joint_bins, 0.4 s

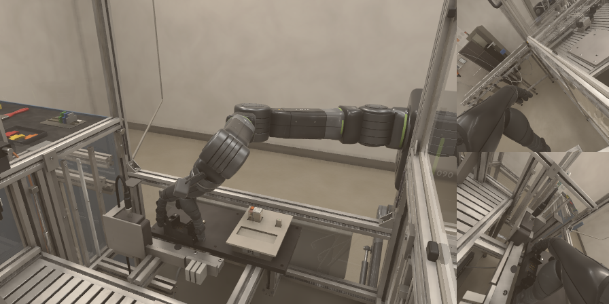R joints 105 67 -88 81 55 -111 104, 488 -571 23, 0 0 -100, -16 -99 0, 91, tips 15 -6 124, 23 99 125, 6 100 125, -10 40 66, -22 39 59. L joints 112 9 -58 88 64 -115 66, 496 -5 226, 0 0 -100, -100 0 0, 96, tips 15 12 123, 21 -106 124, 4 -106 125, -13 -107 122, -28 -104 102. Torso joints 205. Camera 1001 -235 481, -83 -36 -42, -40 92 -1

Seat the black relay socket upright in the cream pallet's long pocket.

128 128 128 128 128 128 128 160 128 138 128 128 118 128 129 115 128 128 128 128 128 128 128 128 128 128 128 128 128 128 255 128 128 128 128 128 128 128 128 128 128 128 128 128 128 128 128
